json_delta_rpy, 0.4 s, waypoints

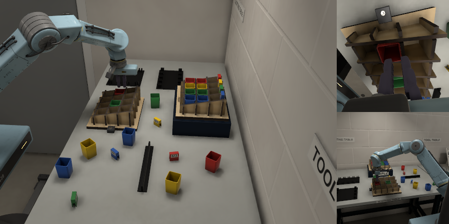R 538 368 102, 2 0 -100, 100 1 2, 13. Base. Camera 782 -785 731, -2 83 -55, 100 4 2

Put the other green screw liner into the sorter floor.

{"arm": {"position": {"x": 127.6, "y": -11.3, "z": -6.0}, "rotation": {"roll": 2.0, "pitch": 1.3, "yaw": 6.8}}, "base": {"forward": 0.0, "left": 0.1, "turn_left": 0.0}}
